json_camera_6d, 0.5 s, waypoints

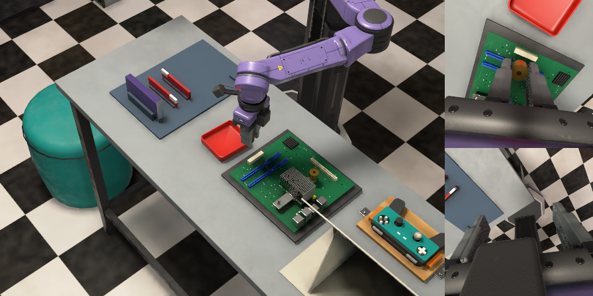R -255 -606 1807, 0 64 76, -27 -74 62, 94. L 71 -30 1592, 0 63 77, 57 -63 52, 24. Base. Camera 1325, 0 -64 -76
{"right": {"position": [-0.255, -0.606, 1.807], "rotation": [-0.963, 0.206, -0.172, -0.268, -0.736, 0.621], "gripper": 0.094}, "left": {"position": [0.071, -0.030, 1.592], "rotation": [-0.819, -0.443, 0.364, 0.574, -0.633, 0.520], "gripper": 0.024}, "base": [0.000, 0.000, 0.000]}

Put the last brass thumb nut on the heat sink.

{"right": {"position": [-0.256, -0.606, 1.808], "rotation": [-0.963, 0.206, -0.172, -0.268, -0.737, 0.621], "gripper": 0.094}, "left": {"position": [0.126, 0.070, 1.524], "rotation": [-0.999, 0.038, -0.028, -0.047, -0.764, 0.643], "gripper": 0.018}, "base": [0.000, 0.000, 0.001]}
